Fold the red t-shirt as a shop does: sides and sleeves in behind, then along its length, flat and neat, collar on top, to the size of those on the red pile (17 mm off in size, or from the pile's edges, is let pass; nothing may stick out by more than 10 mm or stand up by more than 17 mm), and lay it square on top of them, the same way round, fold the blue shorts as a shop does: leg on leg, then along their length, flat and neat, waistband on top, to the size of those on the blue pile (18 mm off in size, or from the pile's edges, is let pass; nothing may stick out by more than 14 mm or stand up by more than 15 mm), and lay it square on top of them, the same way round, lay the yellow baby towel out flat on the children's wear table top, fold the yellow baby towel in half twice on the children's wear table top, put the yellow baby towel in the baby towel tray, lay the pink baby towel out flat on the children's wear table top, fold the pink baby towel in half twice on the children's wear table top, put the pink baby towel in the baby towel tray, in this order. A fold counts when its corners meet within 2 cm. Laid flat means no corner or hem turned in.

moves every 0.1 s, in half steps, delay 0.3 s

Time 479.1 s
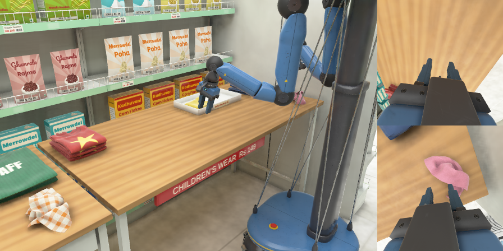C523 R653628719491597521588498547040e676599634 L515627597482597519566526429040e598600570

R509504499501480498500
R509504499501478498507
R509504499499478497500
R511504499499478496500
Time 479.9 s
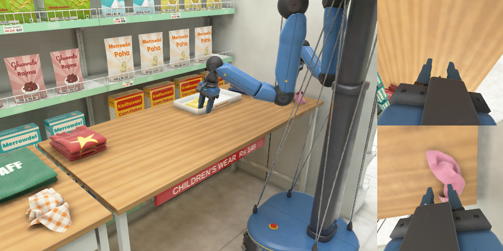C523 R657630718489598516567495574037e675599634 L515627597482597519566526429040e598600570

R511504499499474496500
R511504499499474497500
R509504497499474497507
R511504498499474496500
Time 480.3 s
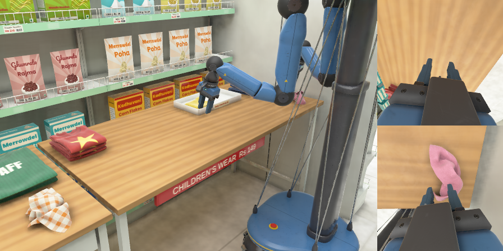C523 R660631718489598513551494586037e674599635 L515627597482597519566526429040e598600570

R511504498499472496500
R509504497499472496500
R507504498499472496500
R509504499499472496496
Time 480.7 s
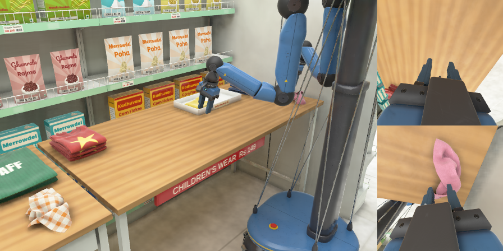C523 R662632717489599510535494594034e674600636 L515627597482597519566526429040e598600570

R509504497499472497500
R508504496499472497500
R508504496499470496506
R508506494499470496500
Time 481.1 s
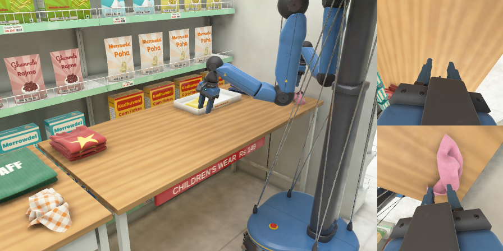C523 R664633717489599507510494599034e673600637 L515627597482597519566526429040e598600570

R508504496499470496500
R508504496499470496500
R508504496499470496500
R508504496499472496500
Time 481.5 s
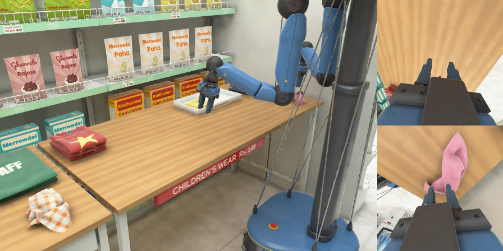C523 R665634716491599504490495599030e673600637 L515627597482597519566526429040e598600570

R507502498499472496500
R507502498499472497500
R507504498499472497500
R506504496499474496494
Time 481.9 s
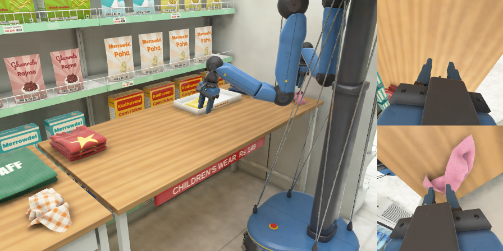C523 R667635715493600502467496594030e673600638 L515627597482597519566526429040e598600570

R506502496499474496500
R506502496499474497500
R507502498499476497500
R507502498499476496500
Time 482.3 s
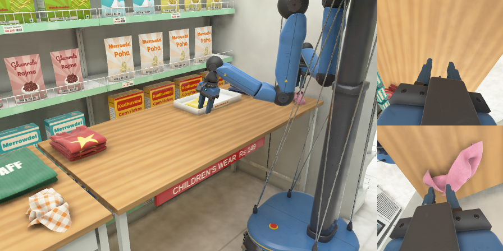C523 R668636715496600500448498585030e673600638 L515627597482597519566526429040e598600570

R505502497499476496500
R503502497501478498500
R503502497501480498500
R503502497499480497500
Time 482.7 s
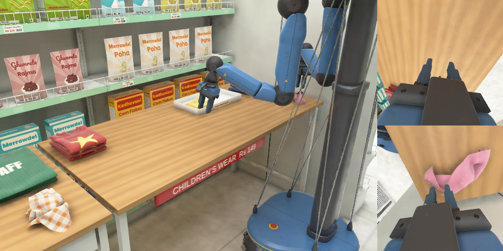C523 R670636714499600499432500573024e673600638 L515627597482597519566526429040e598600570

R503502497499482497500
R505502497499482497500
R505500497499482497500
R503500497501484498500
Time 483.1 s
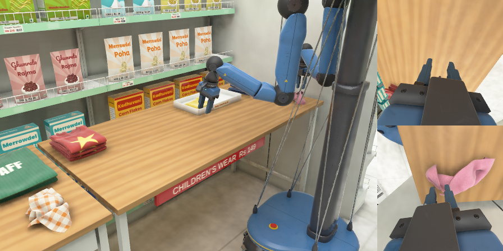C523 R670637713501600498421502561024e673600637 L515627597482597519566526429040e598600570

R501502496501486498500
R503502497501488498500
hold
R500500500500498500500
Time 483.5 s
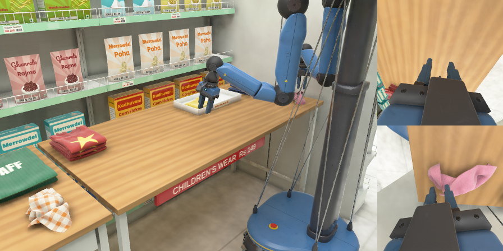C523 R671637713503600498413503550024e673600636 L515627597482597519566526429040e598600570

hold
hold
R502502501
R504508501500500500504
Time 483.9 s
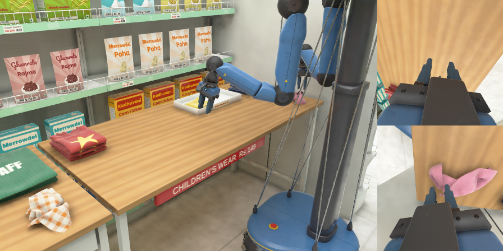C523 R671638713503600499412504547024e673600636 L515627597482597519566526429040e598600570

R504512501
R504514501
R504516501
R504518501500500500505
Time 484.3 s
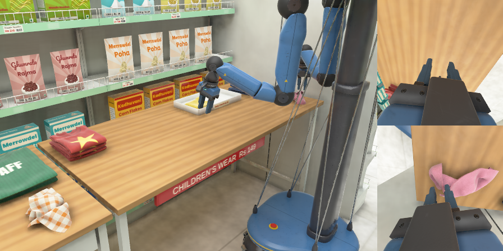C523 R672639713503600499412504547024e673600636 L515627597482597519566526429040e598600570

R504518501
R502518501
R500518500
R500518500
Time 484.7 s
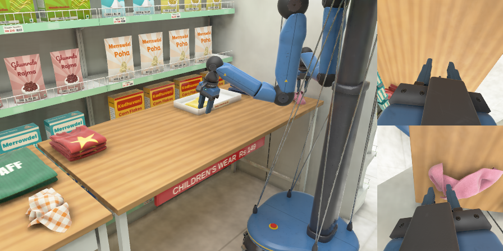C523 R673644713503600498412504547031e673599635 L515627597482597519566526429040e598600570

R500516500
R500514500
R498512499
R498510499500500500493
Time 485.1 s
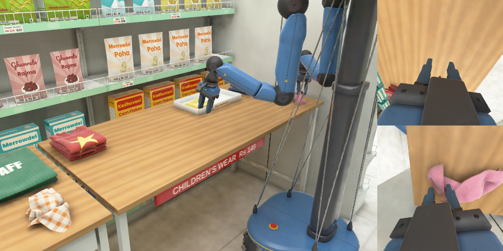C523 R673648713503600498412504547031e673599635 L515627597482597519566526429040e598600570

hold
R497502501500500500486
R497500503
R497500503500500500482
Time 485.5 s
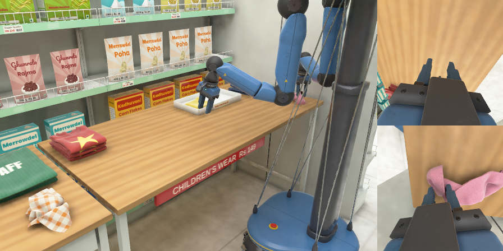C523 R672649713503600498412504547031e673599634 L515627597482597519566526429040e598600570

R496500501
R496500501500500500495
R497498501
R497498501500500500503
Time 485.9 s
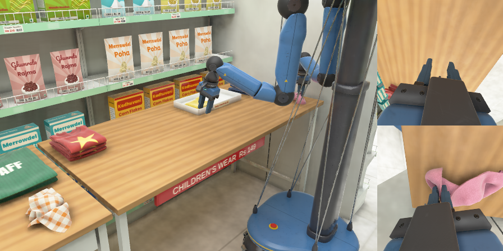C523 R671650714503600498412504547005e673599635 L515627597482597519566526429040e598600570

hold
hold
R500500500500500500495
hold
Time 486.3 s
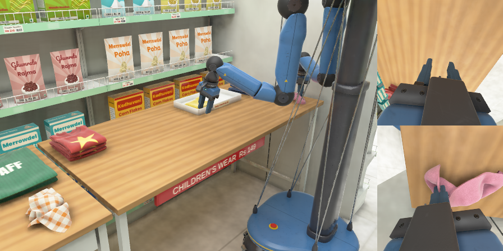C523 R671649714503600498412504547004e674599635 L515627597482597519566526429040e598600570

hold
hold
hold
hold
hold
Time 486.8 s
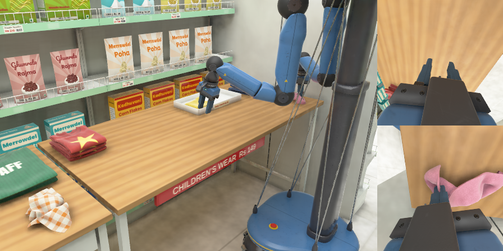C523 R671650714503600498412504547003e674599635 L515627597482597519566526429040e598600570

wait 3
R497490501501502503500 L503498505
R495480503 L505496510502500501500
R494474504501502503500 L507496511
R492474504503502505500 L506496513503502499500
R491474503503502505500 L506494513504502499500
R489472502503502505500 L506494513
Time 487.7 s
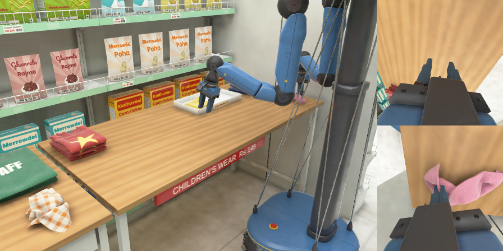C523 R670646714502600499412502548003e674600636 L516626598482596520566527430040e598600570

R486472504503502505500 L508496515503500499500
R486472504503504505500 L508494515504500499500
R485472506504504508500 L507492517
R484474505504502508500 L509494518504502501500
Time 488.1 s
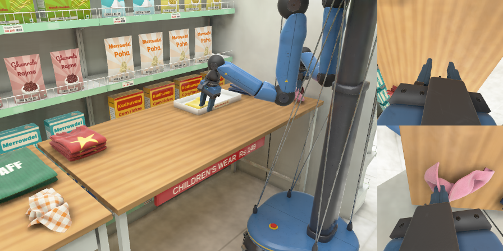C523 R667640715498600502413498549003e674600636 L517625601483596522565528430040e599600570

R479472506506504508500 L509494518504502499500
R477472505506504508500 L511492518504502499500
R475472506505504510500 L510492520504502499500
R472472508507504511500 L510494520504500499500
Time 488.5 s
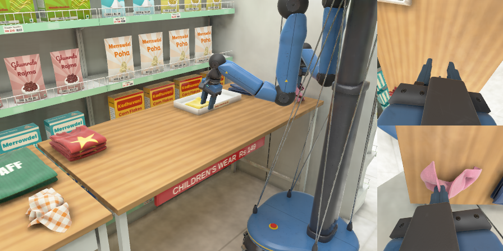C523 R664634716493600505415491552003e674600637 L519624605483595525565530430040e599600570

R470472507507504511500 L510492520504500499500
R468472506507504511500 L510492520504502499500
R466472506507506511500 L510492520506502500500
R464472507507506511500 L511492523
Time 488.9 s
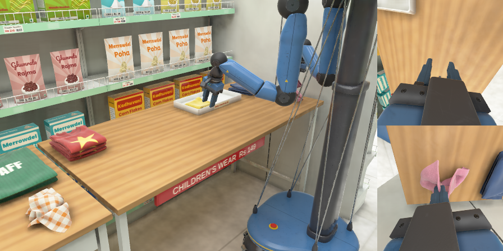C523 R658628717487599509417484553003e674600638 L521622609483594528564532431040e600600569

R462472506507504511500 L511492523504500499500
R463474504507504511500 L511490523506502500500
R461474504506504513500 L513490525506502500500
R461472502506506513500 L513492525504502499500
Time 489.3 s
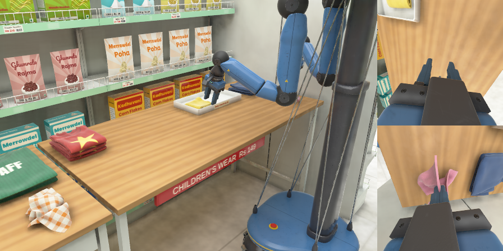C523 R649621719479597516421474555003e674600639 L524620615483593532564535431040e600600569

R462472500509506511500 L511492523504502499500
R460474499509504511500 L513490525506500500500
R458472499507504511500 L513490525506500500500
R459472497506504508500 L511490523506502500500
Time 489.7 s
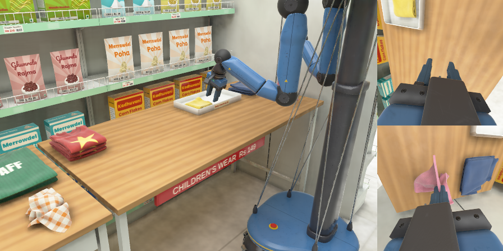C523 R641615720472593522426464557003e675600639 L526618620484592536563537432040e600600569

R457472496504502506500 L511490525506502500500
R455472495504502506500 L513492525504502499500
R452472492506504508500 L513492525504502499500
R453472490506504508500 L511490525506502500500
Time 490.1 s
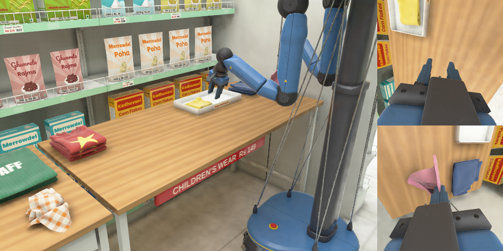C523 R633610719468591527429458557003e675600641 L529616625484590540562540433040e601600568

R453474488504502508500 L511490523506502500500
R454474487504502508500 L511490523506500500500
R454474487506504506500 L511490523506500500500
R455476485506504506500 L511492523504502499500
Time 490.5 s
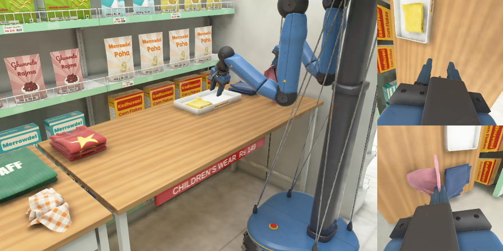C523 R622604717464588531433453557003e675600644 L531614631485589543562543434040e600600568

R455478483504502508500 L511492523504502499500
R456480481504502506500 L511492523504502499500
R458482480504502506500 L511492523504502499500
R462484481504502506500 L511492523506502500500
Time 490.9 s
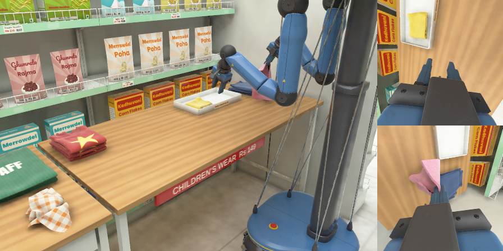C523 R612598714461585535436447557003e673600647 L534613636485587547561545435040e600600569

R465484480504502506500 L510492520
R464486475503502505500 L511492518504500499500
R464486475503502503500 L510492520504500499500
R465488478503502503500 L509494518504502499500
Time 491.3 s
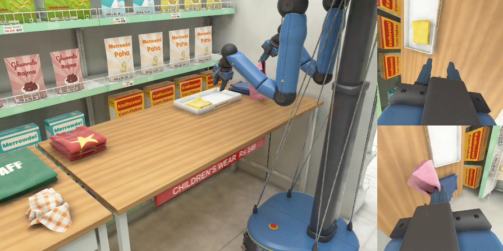C523 R602595710459582539439443556003e672600649 L536611641486585550561547436040e599600569

R468490477501502503500 L509494518504502499500
R470490477501502503500 L509494518504500501500
R470490477501502503500 L509492518504500501500
R470490477501502503500 L509492516504502499500
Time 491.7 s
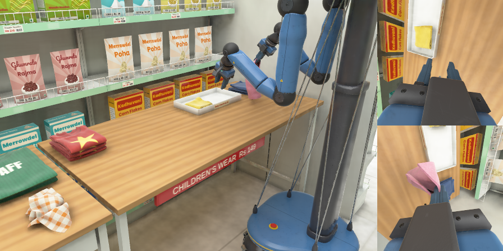C523 R594592704458581541442441556003e668600650 L539609646487584553560549437040e599600569

R472492478503502503500 L508494515504502499500
R473494478 L506494513
R477494480501502503500 L506494513502500501500
R479494480501502503500 L506496513504500499500
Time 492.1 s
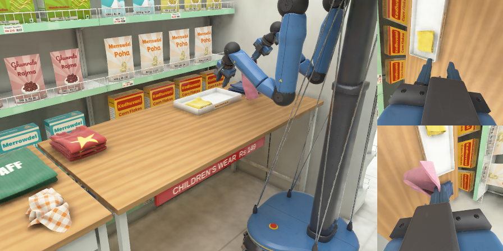C523 R587590699457579543444439556003e664600651 L541608650487582556560551438040e598600569

R479494480 L506496513
R482494484501500503500 L505496510502502501500
R489498490
L501498503
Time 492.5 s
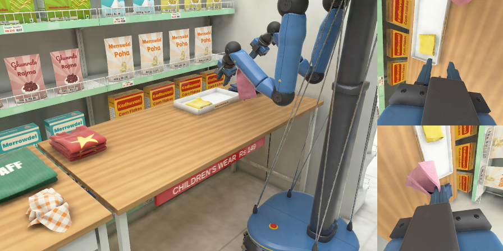C523 R582589695457578545445438556003e661599651 L542607652487581557560552439040e598600570

hold
hold
hold
hold
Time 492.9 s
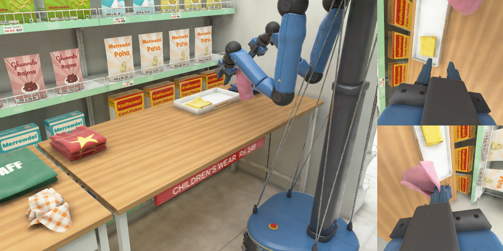C523 R580588693456578545446437556003e661599651 L542607653487581558559553439040e598600570

hold
hold
hold
hold
